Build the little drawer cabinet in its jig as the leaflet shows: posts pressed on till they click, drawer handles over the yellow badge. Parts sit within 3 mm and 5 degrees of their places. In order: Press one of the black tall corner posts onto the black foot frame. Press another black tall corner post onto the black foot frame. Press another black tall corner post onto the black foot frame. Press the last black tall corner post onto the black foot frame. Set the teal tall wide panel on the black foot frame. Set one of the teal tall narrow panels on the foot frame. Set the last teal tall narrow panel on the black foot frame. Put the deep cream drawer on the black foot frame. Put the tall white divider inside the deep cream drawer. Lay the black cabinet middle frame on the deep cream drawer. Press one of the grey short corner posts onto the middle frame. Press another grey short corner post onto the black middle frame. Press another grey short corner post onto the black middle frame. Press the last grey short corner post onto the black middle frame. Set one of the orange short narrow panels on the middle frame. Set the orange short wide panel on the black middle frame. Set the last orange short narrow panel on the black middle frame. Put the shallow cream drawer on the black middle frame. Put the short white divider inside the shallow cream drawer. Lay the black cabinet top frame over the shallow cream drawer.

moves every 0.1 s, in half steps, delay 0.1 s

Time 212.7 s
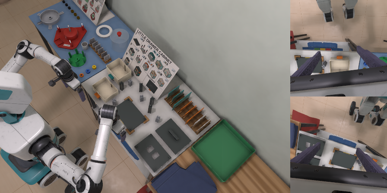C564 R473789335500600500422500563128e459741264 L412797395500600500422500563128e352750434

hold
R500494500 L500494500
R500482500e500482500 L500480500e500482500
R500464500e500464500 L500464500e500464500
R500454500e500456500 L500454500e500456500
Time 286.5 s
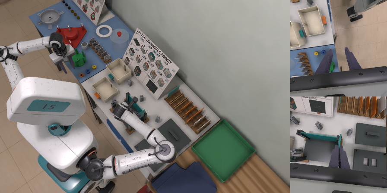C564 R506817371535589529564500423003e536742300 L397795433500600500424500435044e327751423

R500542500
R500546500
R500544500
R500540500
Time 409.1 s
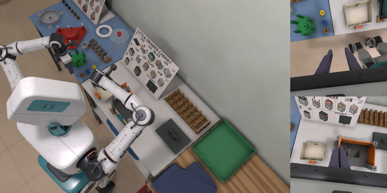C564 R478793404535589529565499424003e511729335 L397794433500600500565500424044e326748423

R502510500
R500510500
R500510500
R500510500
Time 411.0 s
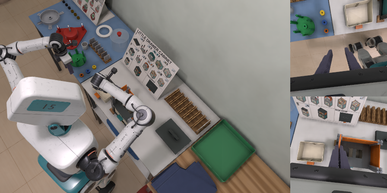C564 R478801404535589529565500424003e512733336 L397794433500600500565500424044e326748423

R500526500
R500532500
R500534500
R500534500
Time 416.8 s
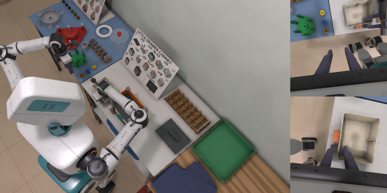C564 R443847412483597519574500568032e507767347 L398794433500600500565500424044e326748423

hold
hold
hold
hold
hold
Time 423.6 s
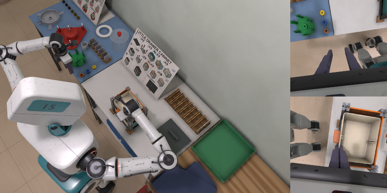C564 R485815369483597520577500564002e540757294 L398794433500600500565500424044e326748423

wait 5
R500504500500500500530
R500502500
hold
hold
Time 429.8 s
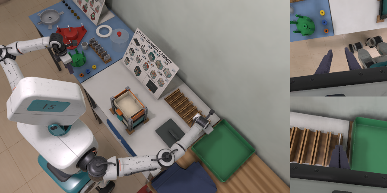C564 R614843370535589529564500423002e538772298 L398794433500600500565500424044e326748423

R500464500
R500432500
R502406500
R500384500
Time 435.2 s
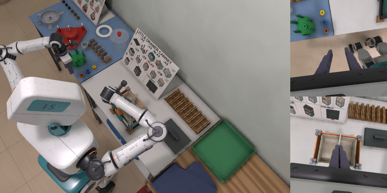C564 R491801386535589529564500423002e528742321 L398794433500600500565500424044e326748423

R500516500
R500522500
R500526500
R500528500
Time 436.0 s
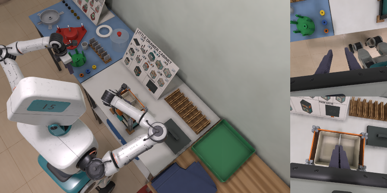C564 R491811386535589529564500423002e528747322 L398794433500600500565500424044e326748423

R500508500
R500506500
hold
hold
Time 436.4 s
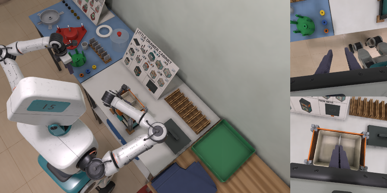C564 R491812386535589529564500423002e528747322 L397794433500600500565500424044e326748423

hold
hold
hold
R500502500500500500538
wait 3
R500500500
R500496500
R500484500
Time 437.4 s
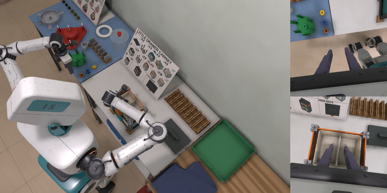C564 R491812386535589529564500423040e528748322 L398794433500600500565500424044e326748423

R502470500
R510448495498506500500
R523434488496514502500e500462482
R548444475495528509500e511470465
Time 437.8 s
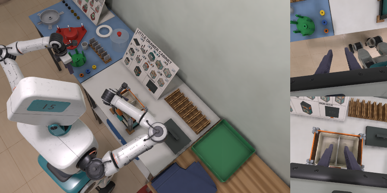C564 R492805386535589528562500422040e528744321 L398794433500600500565500424044e326748423

R575462461493544513500e517472448
R597482448493560515500e522478436
R611494441494568519500e527498429
R615500439496572520500
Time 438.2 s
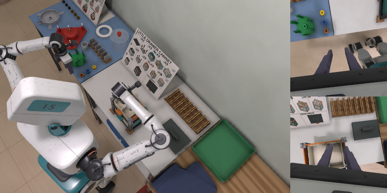C564 R508796378534593513535500406040e532738310 L398794433500600500565500424044e326748423

R615504441498572520500
R615504443500572520500
R613502443504572520500
R611502447508570519500
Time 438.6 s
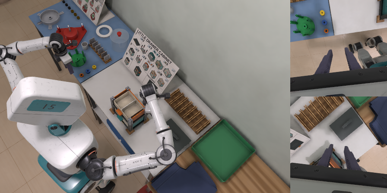C564 R536797363517598495473500404040e538744292 L397794433500600500565500424044e326748423

R606506452508566517500
R592522459509558513500
R575540469509548507500
R550566479506530503500
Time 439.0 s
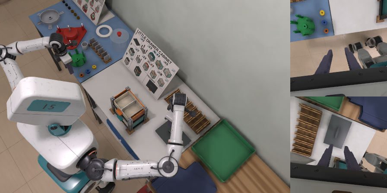C564 R556799354502600497435499424040e539747284 L398794433500600500565500424044e326748423

R527590489502516502500e502528480
R512610497e503536488
R502616502
R498606500
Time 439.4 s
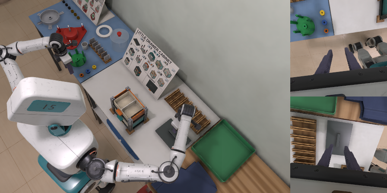C564 R564818351499600499423499436040e540754280 L397794433500600500565500424044e326748423

R500584500
R500558500
R498536500
R500516500
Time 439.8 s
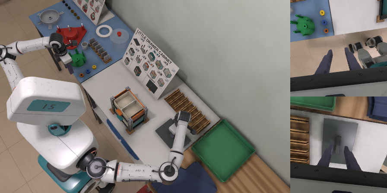C564 R564837351499600499424499436040e540761280 L398794433500600500565500424044e326748423

R500504502
hold
hold
hold
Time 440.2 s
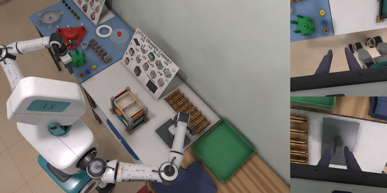C564 R563839351500600499424499435040e540762281 L397794433500600500565500424044e326748423

R500508502502500500500
R500518504
R500528502
R498534502500502498500
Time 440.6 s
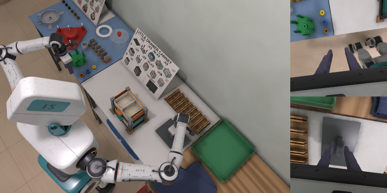C564 R563842351500600500424500435040e540763281 L397794433500600500565500424044e326748423

R498530502
R500522500
R500512500
R500504500
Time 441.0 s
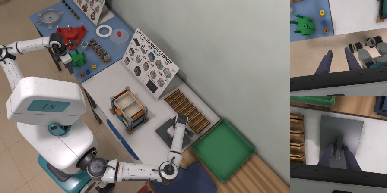C564 R563848352500600500423500436040e540765281 L398794433500600500565500424044e326748423

hold
hold
hold
R500500500500500500460
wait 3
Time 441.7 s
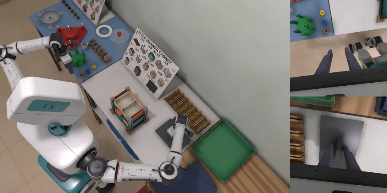C564 R563848352501600500423501436027e540765281 L397794433500600500565500424044e326748423

hold
hold
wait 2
R500484500
R500464500
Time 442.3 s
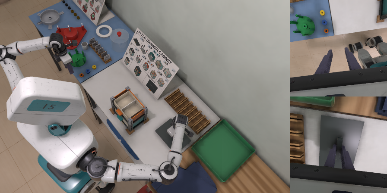C564 R563848352500600500423500436017e540765281 L398794433500600500565500424044e326748423

R500434500
R500406500
R500384502
R500376500500498502500
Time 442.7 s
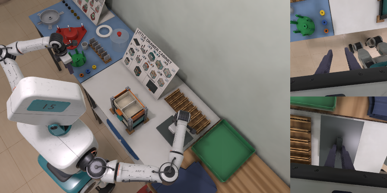C564 R563831352501600500423501436017e540761280 L398794433500600500565500424044e326748423

R496382500500494502500e496452504
R490394505500486500500e497458512
R475414510498466500500e498472516
R457434516498444500500e498478518
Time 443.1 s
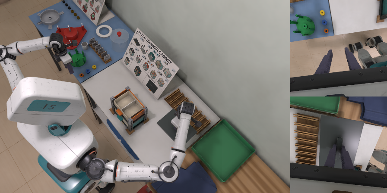C564 R562806352500600501429501429017e540752280 L398794433500600500565500424044e326748423

R446452523500426500500e498482518
R440466524500416500500e498486516
R436474524500412500500e498490518
R436482526500412500500e496488520
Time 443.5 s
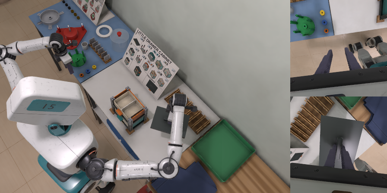C564 R549796357500600500480500402017e539748284 L398794433500600500565500424044e326748423

R436484526500414500500e496490524
R438484524500414500500e497492528
R438484524500412502500
R436484524500412502500
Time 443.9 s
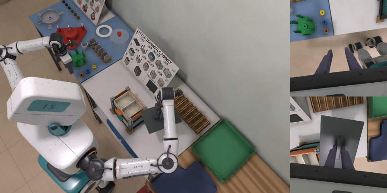C564 R535793363501600500546500411017e539746289 L398794433500600500565500424044e326748423

R436484524500414500500e491476529
R438484526500414500500e489472529
R438482526500412500500e489484535
R436484524500412500500e487482535
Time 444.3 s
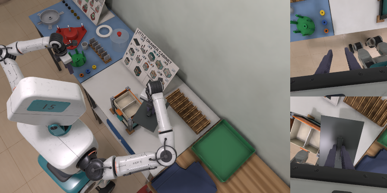C564 R521789368500600500592500460017e537742296 L397794433500600500565500424044e326748423

R438486524500412502500e485474534
R438486524500414502500e485482536
R440494524500418500500e486496542
R446502521500424500500e488502537
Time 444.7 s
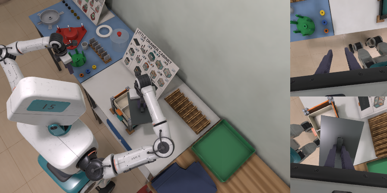C564 R507786374500600500597500526017e534737304 L398794433500600500565500424044e326748423

R456514518500438502500
R467524513500456502500
R482530506500476500500
R494528501500492500500
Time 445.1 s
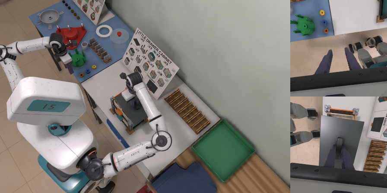C564 R499790377500600500578500563017e532739311 L398794433500600500565500424044e326748423

R500516500
hold
R500500500500500500500
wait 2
R494498505
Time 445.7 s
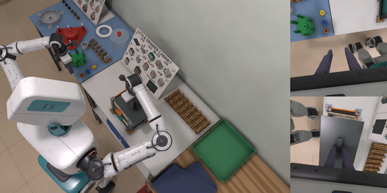C564 R498793377500600500577500564017e532741312 L398794433500600500565500424044e326748423

R489500513
R482502522
R477506528
R475510531
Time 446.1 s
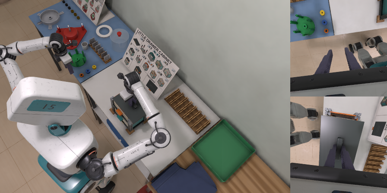C564 R495794381500600500577500564017e531741315 L398794433500600500565500424044e326748423

R477512528502500500500
R484510520
R491506511
hold
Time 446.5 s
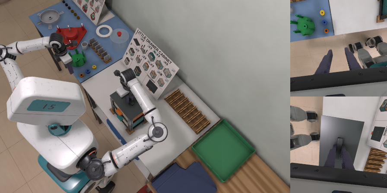C564 R491796386500600500577500564017e528741321 L397794433500600500565500424044e326748423

hold
R500500500
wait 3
R500500500
R500502500498498500500
R500504500
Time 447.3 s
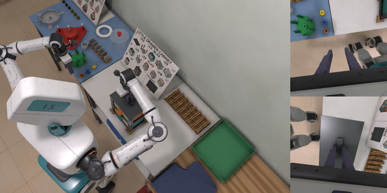C564 R491797386500600500576500564017e527742321 L398794433500600500565500424044e326748423

R500508500
R500510500
R500510500
R500510500
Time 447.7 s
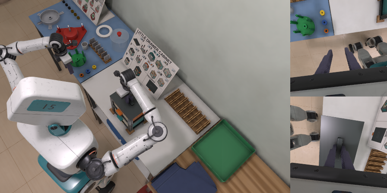C564 R491799386500600500576500565017e527743322 L398794433500600500565500424044e326748423

R500510500
R500510500
R500508500
R500506500
